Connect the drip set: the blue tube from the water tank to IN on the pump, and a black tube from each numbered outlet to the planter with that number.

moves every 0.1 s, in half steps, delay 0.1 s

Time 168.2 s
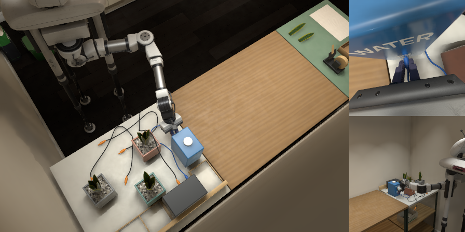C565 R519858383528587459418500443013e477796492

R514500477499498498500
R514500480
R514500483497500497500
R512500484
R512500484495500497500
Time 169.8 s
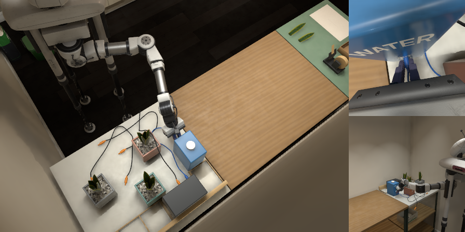C565 R521858380530586458419500442013e477797490

R487496530500502500500
R485496532
R483496536499504498500
R480496538499504498500
R479496542499506498500
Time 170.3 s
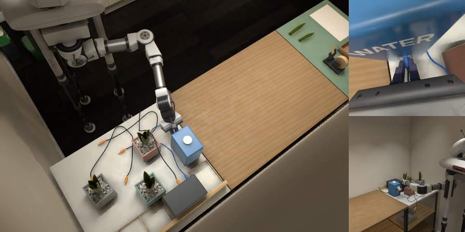C565 R517858388529585457417500444013e475796499

R479496542
R480494538499504498500
R484496530
R490496516
hold
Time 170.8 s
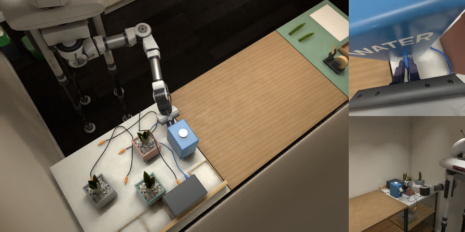C565 R513858395529585456416501446013e472796507

hold
R498498501498502501514
hold
hold
hold
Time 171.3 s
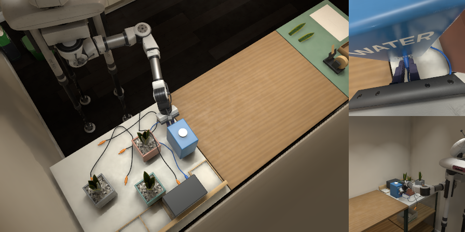C565 R513858395528585455415500447021e472796508

hold
hold
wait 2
R494482511
R487462522
R474450531504506502500
